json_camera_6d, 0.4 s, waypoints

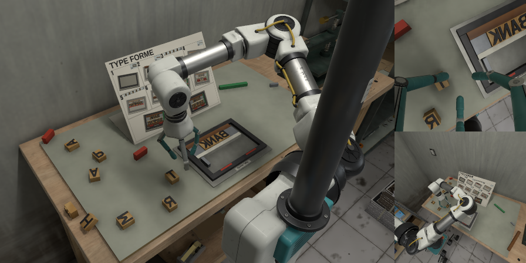R -41 85 1038, 8 63 77, 95 18 -24, 50, tips 0 -31 199, 27 16 200, -27 15 200. Base. Camera 854, 5 -74 -67
{"arm": {"position": [-0.041, 0.085, 1.038], "rotation": [0.288, -0.754, 0.590, 0.955, 0.178, -0.239], "gripper": 0.050, "thumb": [0.000, -0.031, 0.199], "index": [0.027, 0.016, 0.200], "middle": [-0.027, 0.015, 0.200]}, "base": [0.000, 0.000, 0.000]}

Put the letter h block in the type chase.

{"arm": {"position": [-0.038, 0.084, 1.041], "rotation": [0.288, -0.753, 0.592, 0.955, 0.179, -0.238], "gripper": 0.050, "thumb": [0.000, -0.031, 0.199], "index": [0.028, 0.016, 0.200], "middle": [-0.028, 0.015, 0.200]}, "base": [0.000, 0.016, 0.000]}
